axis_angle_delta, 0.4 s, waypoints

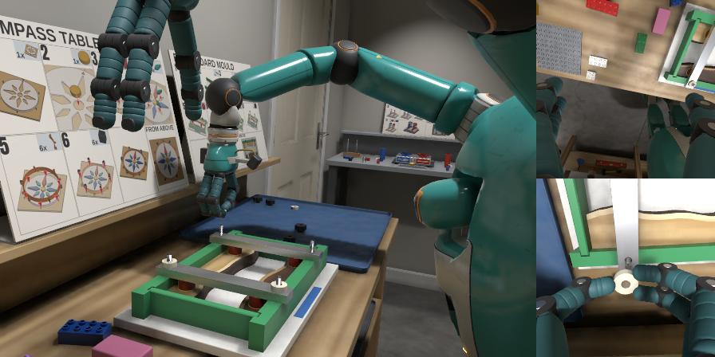R 553 -108 975, 0 0 -100, 17 99 0, 16, tips 0 -18 129, 12 15 130, -12 14 131. L 470 337 1202, 1 0 -100, 0 -100 0, 126, tips 0 75 145, 12 -74 147, -12 -74 147. Base. Camera 298 702 1218, 19 -96 -19, -98 -20 5

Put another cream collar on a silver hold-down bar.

right position: 0.0 0.2 -1.4; rotation: 0.79 0.56 0.24 0.2; gripper: 0.1; thumb: 0.0 0.3 -0.1; index: 0.0 -0.2 -0.1; middle: 0.0 -0.2 -0.1
left position: 0.0 0.0 -0.3; rotation: 0.15 0.98 0.10 0.3
base: 0.0 0.0 0.0
